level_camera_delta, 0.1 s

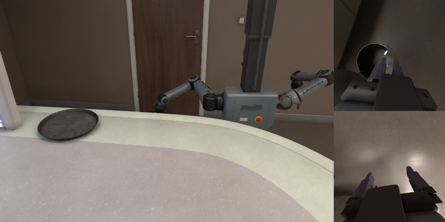R 1016 1122 2082, 0 100 0, 100 0 -4, 94. L -160 1240 1960, -42 90 -7, -3 6 100, 22. Base. Camera 1809, -1 48 88, 100 2 0

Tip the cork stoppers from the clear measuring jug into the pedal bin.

R500500501500500500500 L482501459497487512478 B500500500
